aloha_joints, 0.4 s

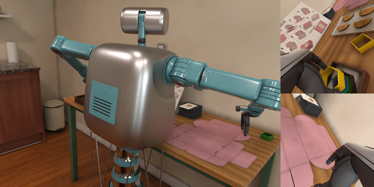R joints 64 82 -77 108 83 -36 -6, 460 -375 89, 0 0 -100, 86 51 0, 38, tips 15 11 124, 15 83 126, 7 44 74. L joints 73 120 -107 107 143 -34 -86, 232 534 81, 0 0 -100, -86 51 0, 33, tips 16 -14 124, 15 -79 125, 6 -45 63. Torso joints 289. Base. Camera -670 -711 562, 70 66 -28, 70 -72 4
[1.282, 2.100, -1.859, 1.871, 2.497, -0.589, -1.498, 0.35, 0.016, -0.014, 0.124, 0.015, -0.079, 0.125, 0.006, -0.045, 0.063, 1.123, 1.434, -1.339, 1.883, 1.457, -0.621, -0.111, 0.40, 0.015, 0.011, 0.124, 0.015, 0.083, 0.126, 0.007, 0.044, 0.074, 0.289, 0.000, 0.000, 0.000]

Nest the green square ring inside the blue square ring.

[1.314, 2.083, -1.918, 1.856, 2.508, -0.568, -1.532, 0.19, 0.016, -0.028, 0.122, 0.016, -0.066, 0.123, 0.006, -0.045, 0.063, 1.139, 1.307, -1.313, 1.731, 1.272, -0.665, 0.177, 0.40, 0.015, 0.010, 0.124, 0.015, 0.084, 0.126, 0.007, 0.044, 0.073, 0.289, 0.000, 0.000, 0.000]
